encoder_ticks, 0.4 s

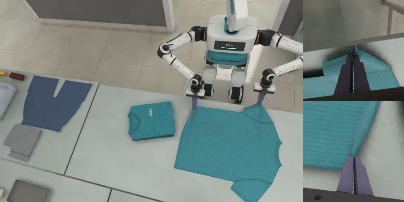R joints 110 41 -122 111 -105 60 -104, 523 -190 851, 38 -1 -92, -2 -100 0, 4. L joints 106 67 -110 130 -106 73 -115, 429 261 874, 34 -1 -94, 3 100 0, 4. Torso joints 301. Base. Camera 1277 -41 2540, -40 -26 -88, -23 96 -18
3300,2512,664,3309,849,2736,860,4,3255,2805,799,3530,840,2880,738,4,301,0,0,2048

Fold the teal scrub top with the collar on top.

3336,2545,655,3405,863,2766,902,1,3296,2828,830,3562,944,2950,721,0,301,0,0,2048
